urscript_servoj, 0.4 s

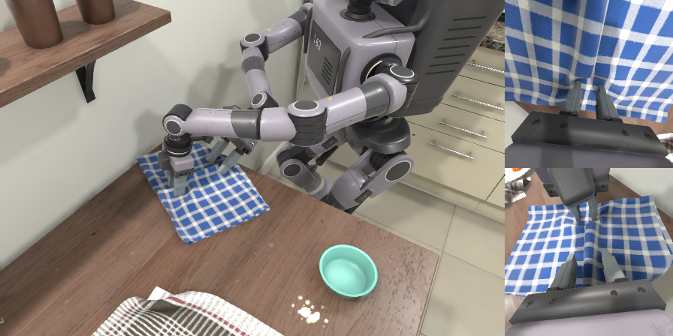R joints 77 -17 -93 69 -152 65 74, 509 210 788, 72 34 -60, 44 -90 2, 46. L joints 93 25 -103 52 -88 76 -136, 628 263 776, 16 6 -98, -29 96 1, 29. Torso joints 220. Camera 588 935 1486, -17 -69 -70, -97 22 2
servoj([1.3516, -0.2952, -1.6308, 1.1994, -2.6496, 1.1302, 1.2869]) # right
rq_move(129) # right
servoj([1.6307, 0.4312, -1.7949, 0.9003, -1.5320, 1.3309, -2.3694]) # left
rq_move(176) # left
set_torso([0.220])

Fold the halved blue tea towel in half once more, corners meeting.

servoj([1.3431, -0.2970, -1.6371, 1.1940, -2.6573, 1.1244, 1.2913]) # right
servoj([1.6279, 0.4291, -1.7962, 0.8976, -1.5329, 1.3291, -2.3698]) # left
